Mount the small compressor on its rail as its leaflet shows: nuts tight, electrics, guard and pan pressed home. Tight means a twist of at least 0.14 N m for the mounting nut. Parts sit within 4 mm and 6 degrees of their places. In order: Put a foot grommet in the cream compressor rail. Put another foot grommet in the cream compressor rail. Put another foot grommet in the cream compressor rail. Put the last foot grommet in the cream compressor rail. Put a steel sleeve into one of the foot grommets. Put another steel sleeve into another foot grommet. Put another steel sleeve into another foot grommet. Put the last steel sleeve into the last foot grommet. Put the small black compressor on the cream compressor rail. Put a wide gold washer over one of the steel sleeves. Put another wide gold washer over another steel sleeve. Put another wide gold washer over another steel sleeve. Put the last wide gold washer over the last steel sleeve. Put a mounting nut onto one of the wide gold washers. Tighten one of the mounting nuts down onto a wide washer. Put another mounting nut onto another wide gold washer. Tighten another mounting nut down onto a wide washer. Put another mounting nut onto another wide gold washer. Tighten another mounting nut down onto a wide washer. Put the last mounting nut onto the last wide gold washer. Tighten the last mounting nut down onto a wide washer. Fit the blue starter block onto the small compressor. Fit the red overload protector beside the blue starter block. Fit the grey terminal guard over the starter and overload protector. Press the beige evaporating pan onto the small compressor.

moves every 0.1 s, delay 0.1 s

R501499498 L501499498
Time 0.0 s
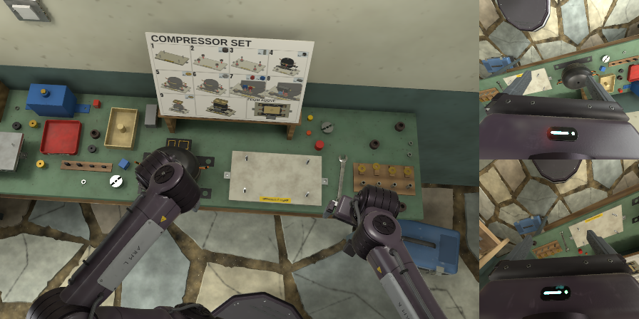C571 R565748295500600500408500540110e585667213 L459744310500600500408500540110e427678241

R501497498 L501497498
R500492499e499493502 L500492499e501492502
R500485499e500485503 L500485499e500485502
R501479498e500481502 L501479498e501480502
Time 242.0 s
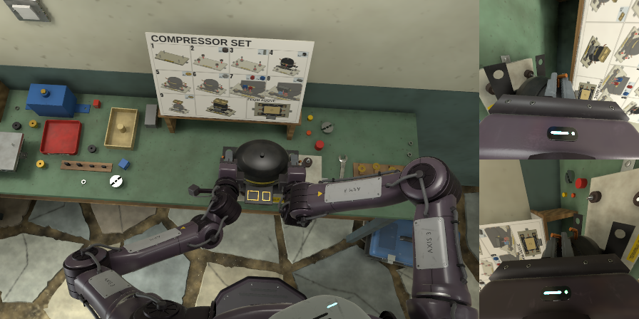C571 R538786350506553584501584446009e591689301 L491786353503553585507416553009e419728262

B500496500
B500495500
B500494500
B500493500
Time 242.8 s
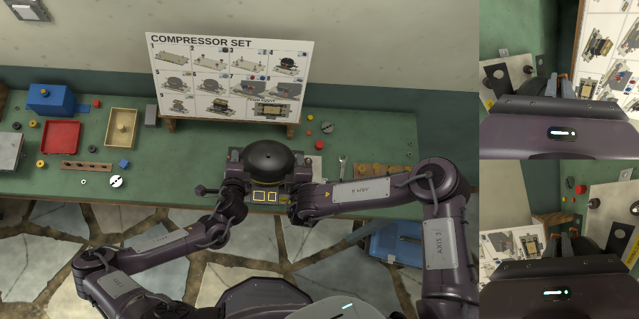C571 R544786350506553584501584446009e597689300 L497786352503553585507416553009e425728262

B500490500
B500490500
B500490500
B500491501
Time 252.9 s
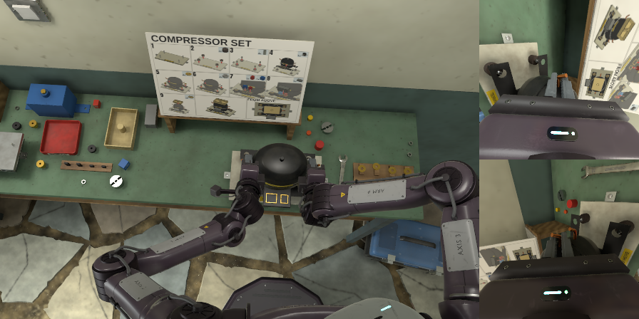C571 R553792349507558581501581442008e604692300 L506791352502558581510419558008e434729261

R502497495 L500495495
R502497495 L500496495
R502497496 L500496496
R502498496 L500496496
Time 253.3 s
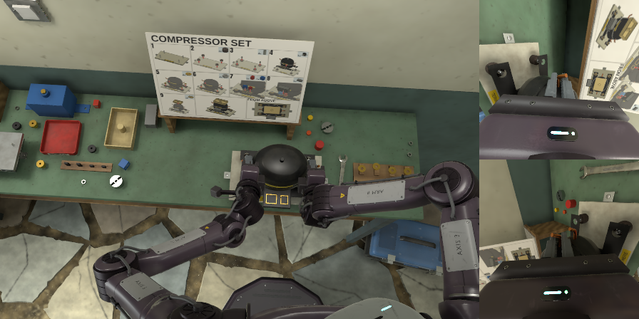C571 R553793349507558581501581442008e604693300 L506793351502558581510419558008e434729261

R502498496 L500496496
R502498495 L500496496
R503497495 L500496495
R503497496 L500496495
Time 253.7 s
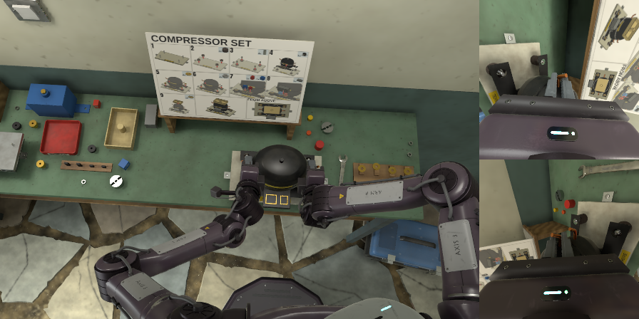C571 R553794349507558581501581442008e603694300 L506794352502558581510419558008e435730261

R503497496 L500496496
R502497496 L500496496
R502497496
R502497496 L500495496
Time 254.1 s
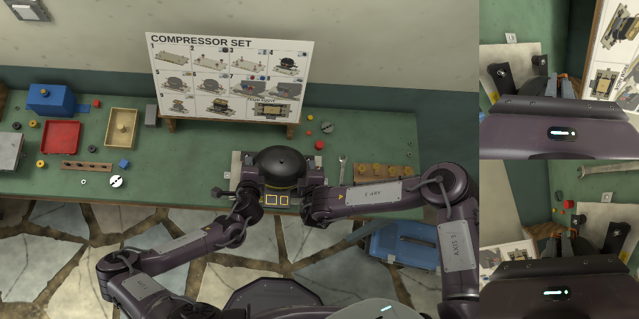C571 R553796349507558581501581442008e602694300 L506795352502558581510419558008e435730261

L500494496
L500494496
R503495496
hold
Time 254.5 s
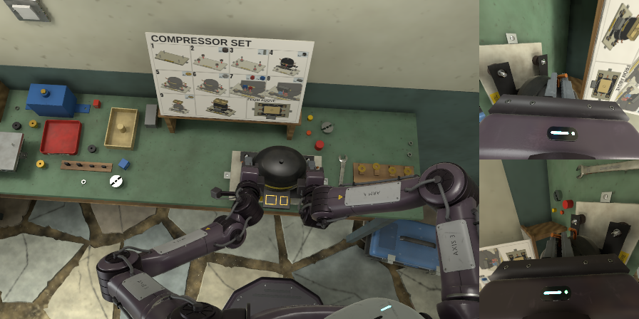C571 R553796349507558581501581442008e602694300 L506796352502558581510419558008e436730261

hold
R502494496
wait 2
L500493495
R503495496
L500494496
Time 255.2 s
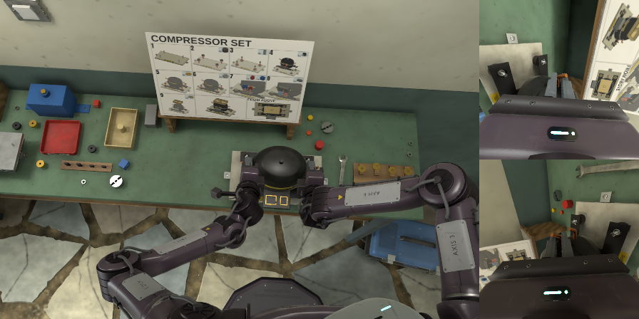C571 R553796349507558581501581442008e602694300 L506796351502558581510419558008e436730261

R503495496 L500494496
R503496496501501501500 L500494496
R503497495 L500495496
L500495496
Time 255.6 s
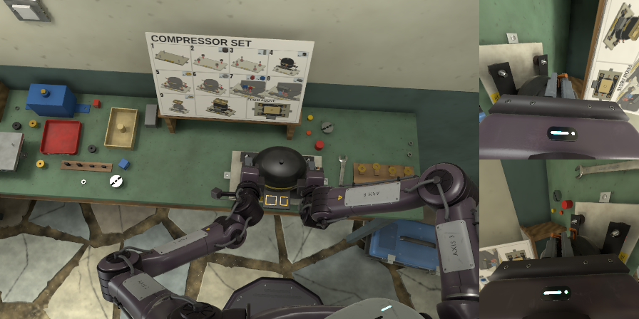C571 R553797349507558581501581442008e602695299 L506797351502558581510419558008e436730261

R503496496 L499495496
R503498496 L499496496
L500496496
R504500496 L500497496501500498500
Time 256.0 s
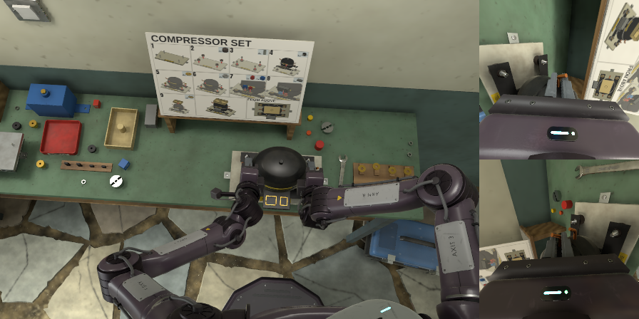C571 R553797349508558581501581442008e602695299 L506797351503558581509419558008e436731261

R504501496 L500498496
hold
R504502495 L500498495
R505503495
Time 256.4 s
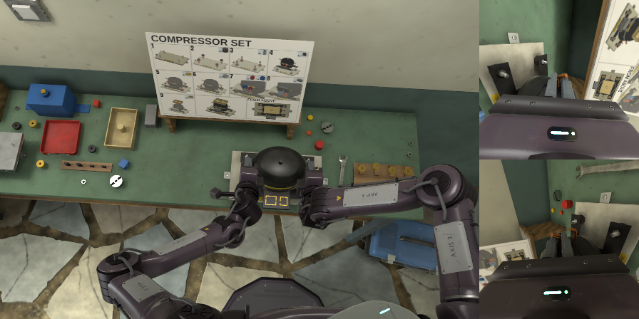C571 R553797349508558581502581442008e601695299 L505798352504558581509419558008e436731261

L500498494
R505504494 L500499494
hold
hold
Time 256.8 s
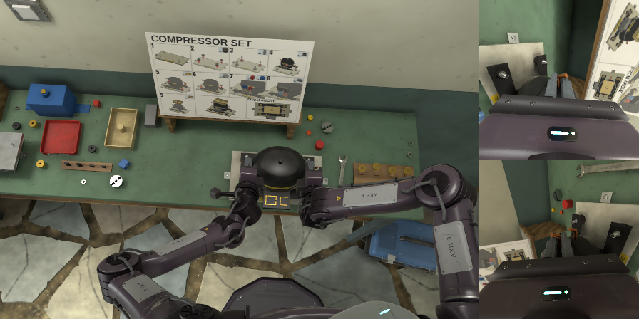C571 R552797349507557582503582442008e601695300 L505798352504558581509419558008e436731261

R506504493 L501498494
hold
hold
hold
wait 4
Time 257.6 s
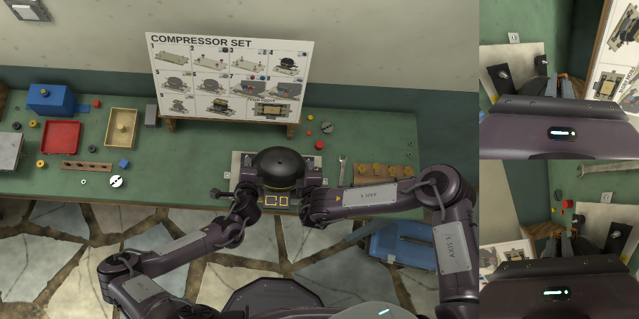C571 R552797349507557582503582443008e601695300 L505798352504558581508419557008e436731261

hold
hold
hold
hold
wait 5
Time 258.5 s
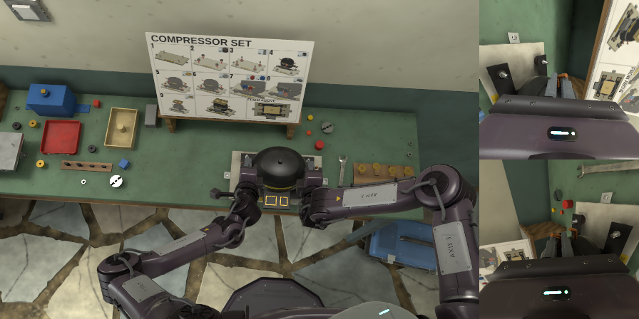C571 R553797349507557582503582443008e601695299 L505798352504558581508419557008e436731261

hold
hold
hold
hold
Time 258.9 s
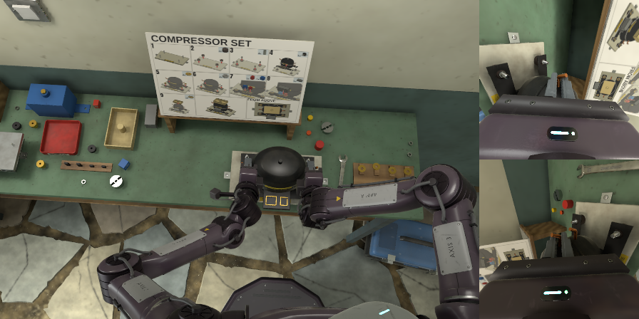C571 R553797349507557582503582443008e601695299 L505798352504558581508419557008e436731261

hold
hold
R505505494
hold
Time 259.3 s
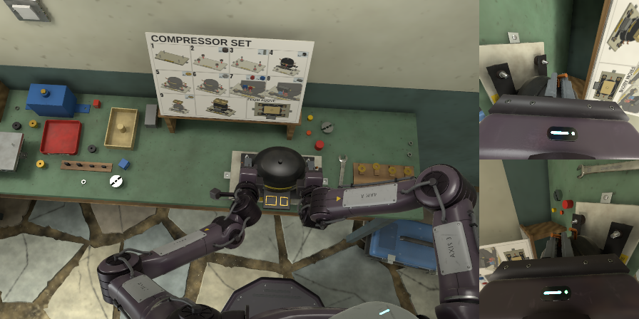C571 R553797349507557582503582443008e601695299 L505798352504558581508419557008e436731261

hold
hold
hold
hold
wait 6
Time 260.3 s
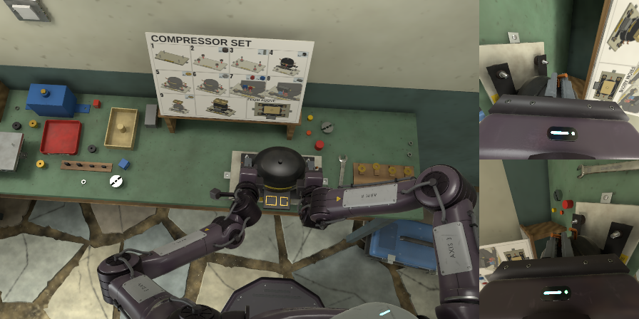C571 R553797349507557582503582443008e601695299 L505798352504558581508419557008e436731261

hold
hold
hold
hold
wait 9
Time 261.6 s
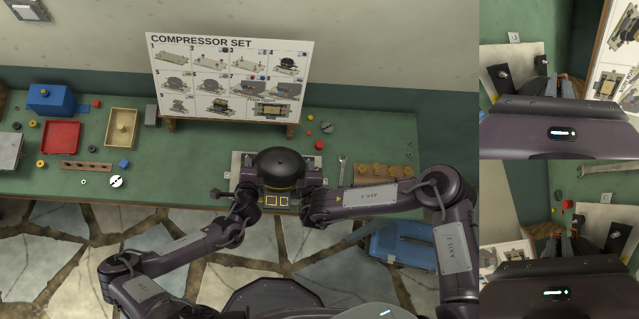C571 R553797349507557582503582443008e601695299 L505798352504558581508419557008e436731261

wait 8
R505505493 L500498494
hold
R504505492e497501500 L500498494500499500500
R505505491
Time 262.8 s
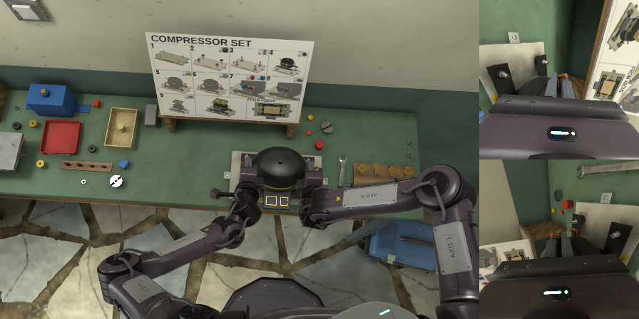C571 R553797349508557582503582443008e600695300 L505799352504558581508419558008e436731261

L501498494
R506505492 L502498494
R507505493
R507505494 L503498494
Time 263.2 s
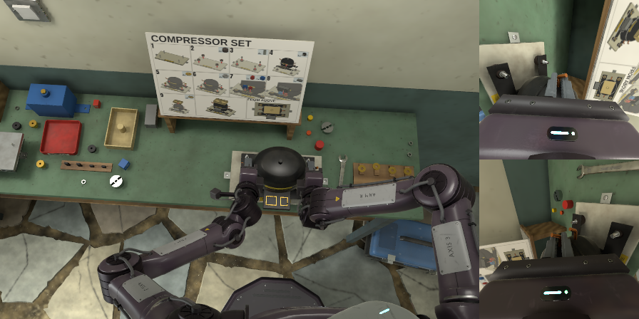C571 R553797349508557582503582443008e600695300 L506799352504558581508419558008e436731261

R507505495 L502499494
R506505496 L502499495
R505505497 L501499495
R504505497 L500499495
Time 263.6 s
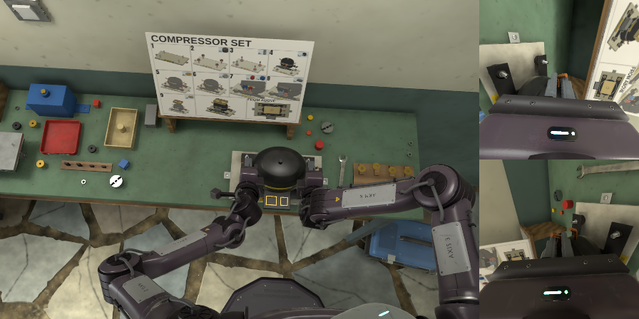C571 R553797349507557582503582443008e600694300 L506799352504558581508419558008e437731261

R503505497 L499499495
R502505496 L498499495
R502505495 L498499495
R502505494 L498499494
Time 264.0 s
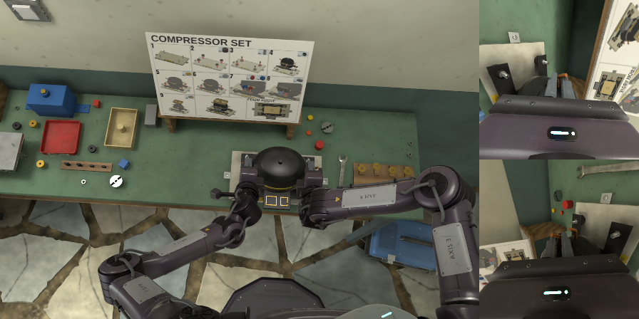C571 R553797349508557582503582443008e600695299 L505799352504558581508419558008e437731261

R503505493
R503505492
R504505491 L500498494
R505505491
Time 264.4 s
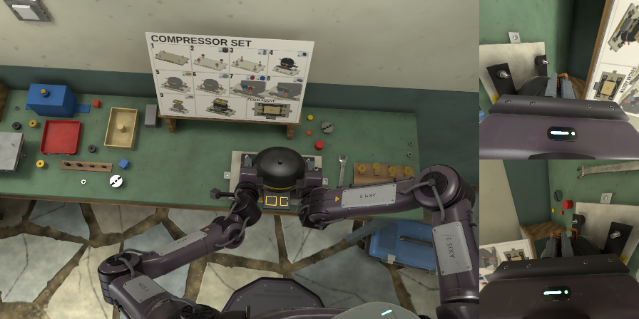C571 R553797349508557582503582443008e600695299 L505799352504558581508419558008e436731260

R505505492 L500498494
R505505493 L500499494
R505505494
hold
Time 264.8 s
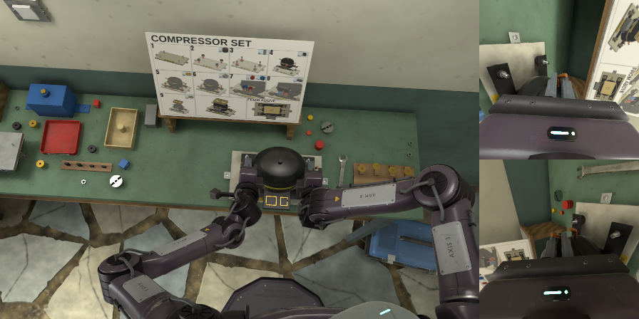C571 R553797349508557582503582443008e600695299 L505799352504558581508419558008e437731261

hold
hold
hold
hold
hold
hold
hold
hold
hold
hold
R505506494
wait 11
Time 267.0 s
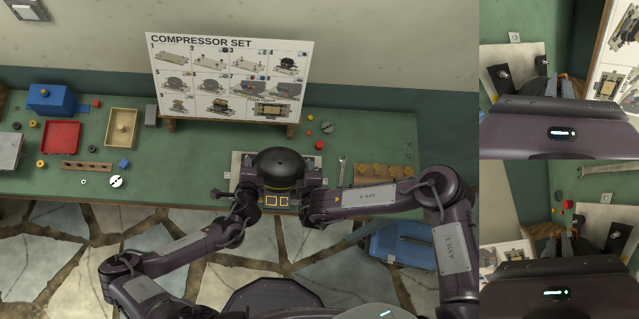C571 R553797349508557582503582443008e600695299 L505799352504558581508419558008e437731261

hold
hold
hold
hold
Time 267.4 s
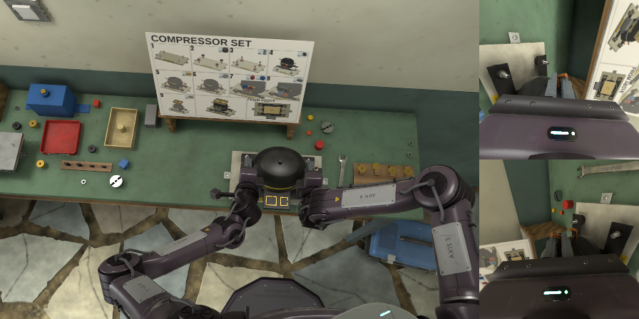C571 R553797349508557582503582443008e600695299 L505799352504558581508419558008e437731261

hold
hold
hold
hold
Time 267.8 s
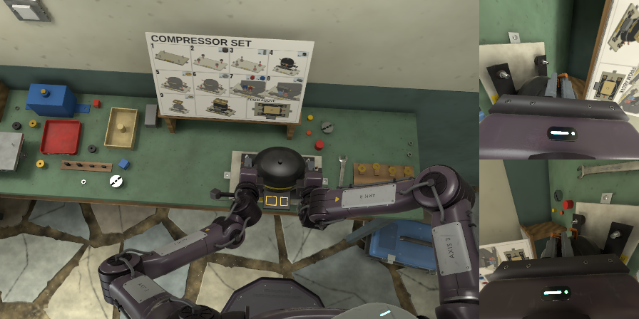C571 R553797349508557582503582443008e600695299 L505799352504558581508419557008e437731261

hold
hold
hold
hold
hold
hold
hold
L500499494
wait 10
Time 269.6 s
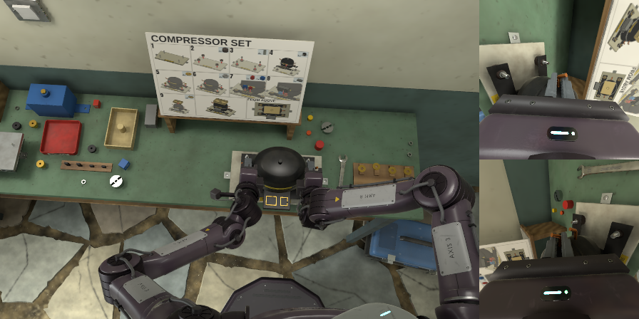C571 R553797349508557582503582443008e600695299 L505799352504558581508419557008e437731261

hold
hold
hold
hold
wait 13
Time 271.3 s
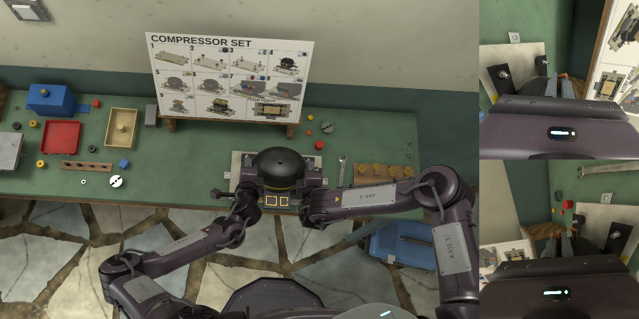C571 R553797349508557582503582443008e600695299 L505799352504558581508419558008e437731261

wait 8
R505504494 L500498494
R505503494 L500497494
R503502495 L499497495
R502501495 L498496495
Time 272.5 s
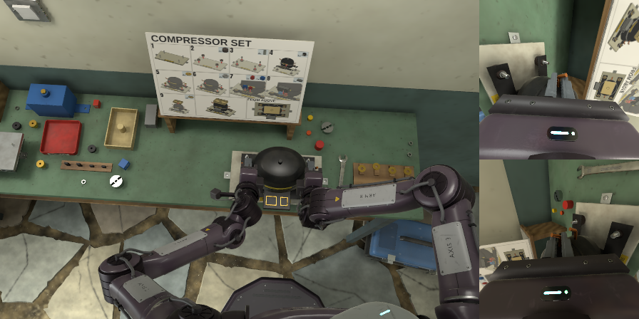C571 R553797349508557582503582443008e600695299 L505799352504558581508419558008e437731261

R501501495 L496496495
R500501496 L495496495
R500501497 L496496496
R501502498
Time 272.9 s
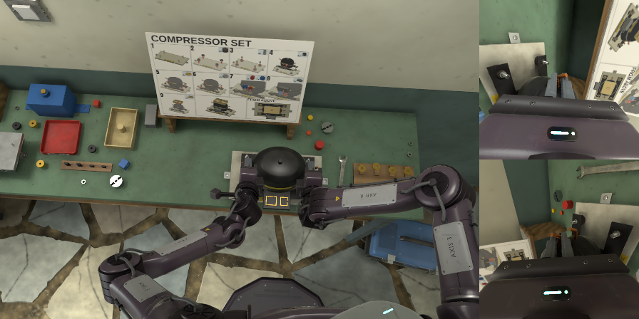C571 R553797349508557582503582442008e600696299 L505799352503558581508419558008e436731260

R502502498 L498496496
R504502498 L499497496
R505502498 L500497496
R505503497 L501497496
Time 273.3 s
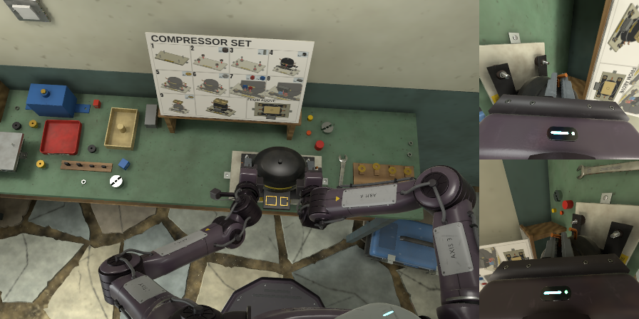C571 R553797349508557582503582442008e600695299 L505799352503558581508419558008e437731261

R505503496 L501497495
R505503495
R505504494 L500498495
R504504493 L499498494
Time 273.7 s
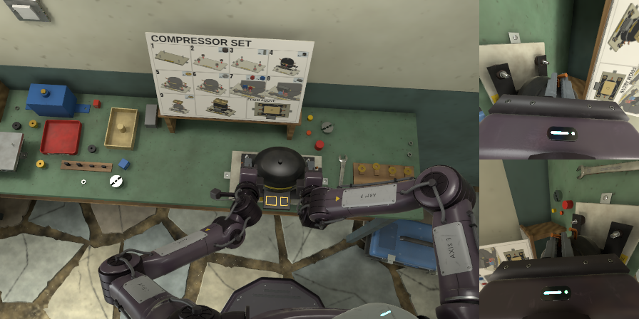C571 R553797349508557582503582442008e600695299 L505799352503558581508419558008e437731261

R503504492 L498498494
R502505492 L497498494
R501505492 L496498494
R501505493 L496499495
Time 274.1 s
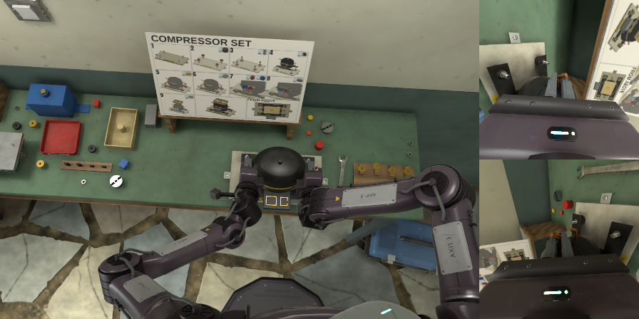C571 R553797349508557582503582443008e600696299 L505799352504558581508419558008e436731260

R500506494
R500506496 L496499496
R501506497
R502507498 L497499497
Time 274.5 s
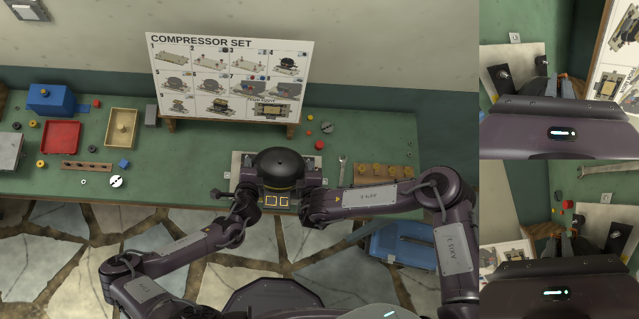C571 R552797349508557582503582443008e600696299 L505799352504558581508419558008e436731260

R503507498 L498500497
R504507498 L499500497
R505507498 L500500496
R505508497 L501500496
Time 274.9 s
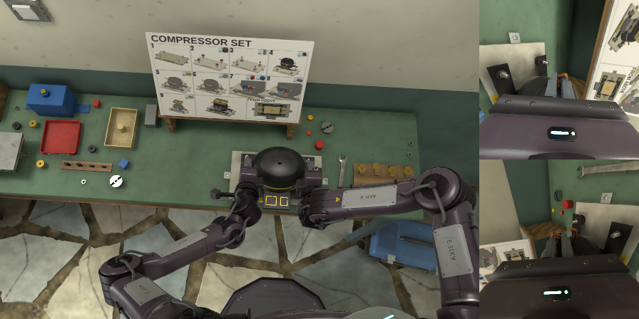C571 R552797349508557582503582443008e600695299 L505799352504558581508419558008e437731261

R506508496e505505499
R506508495e507506498 L501501495
R504509495e504506498 L499501495
R503510495e499505499 L498501495
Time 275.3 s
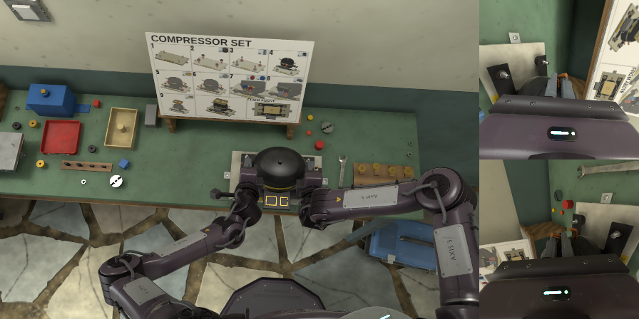C571 R553797349508557582504582443008e602696299 L505799352504558581508419557008e437731261

hold
R503511495
hold
R504511495
hold
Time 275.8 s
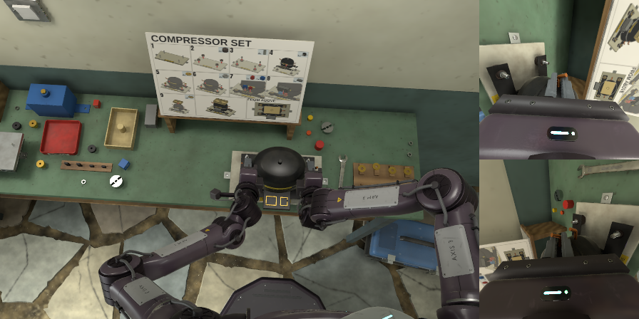C571 R552797349508556582504582443008e601696299 L505799352504558582508419557008e437731261

hold
hold
hold
hold
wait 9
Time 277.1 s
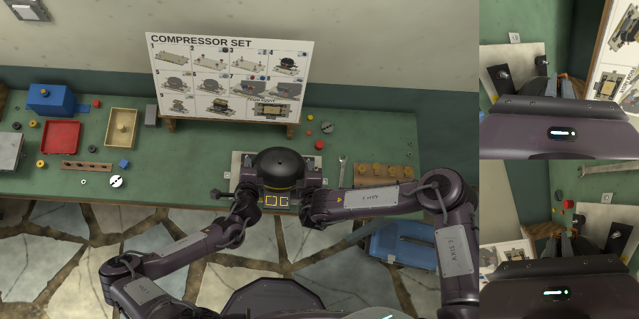C571 R552797349508556582504582443008e601696299 L505799352504558582508418557008e437731261

hold
hold
hold
hold
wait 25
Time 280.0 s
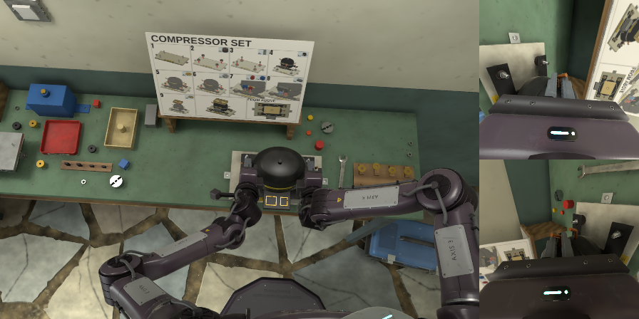C571 R552797349508556582504582444008e601697299 L505799352504558582508418557008e437731261

hold
hold
hold
hold
hold
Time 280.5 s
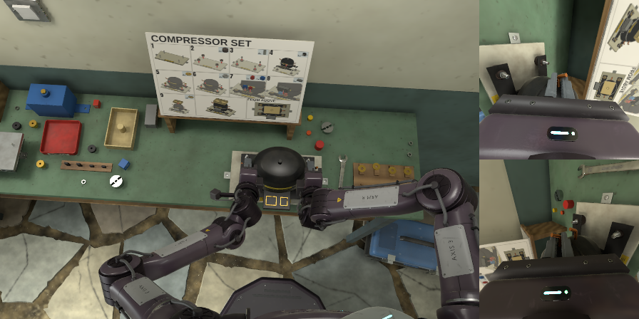C571 R552797349508556582504583444008e601697299 L505799352503558582508418557008e437731261

hold
hold
hold
hold
